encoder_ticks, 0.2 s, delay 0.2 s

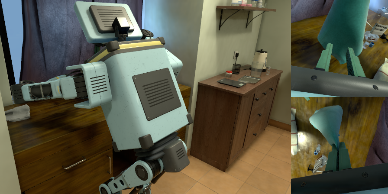R joints 145 31 -91 82 104 -96 -57, 577 -163 1103, 16 5 -99, 92 34 17, 2. L joints 105 32 -93 124 10 -46 72, 502 -53 930, 61 -72 -34, -76 -65 0, 30. Torso joints 365. Base. Camera -731 745 1399, 63 -69 -36, -73 -69 4
3696,2396,1012,2981,3233,955,1394,2,3244,2414,995,3459,2165,1528,2865,30,365,0,0,2048

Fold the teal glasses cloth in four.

3696,2396,1012,2981,3233,955,1394,0,3244,2414,995,3459,2165,1529,2865,30,365,0,0,2048
